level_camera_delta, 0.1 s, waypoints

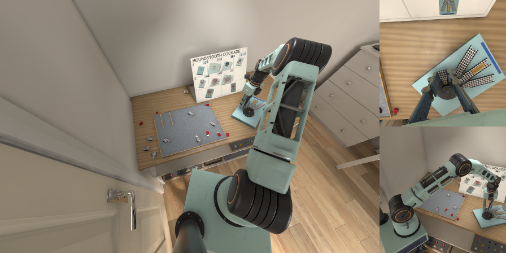R 377 675 591, 1 100 1, 85 -2 52, 25. Base. Camera 731, 0 86 52, 100 0 0

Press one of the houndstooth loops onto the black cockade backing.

R500508500500500500475 B500499500
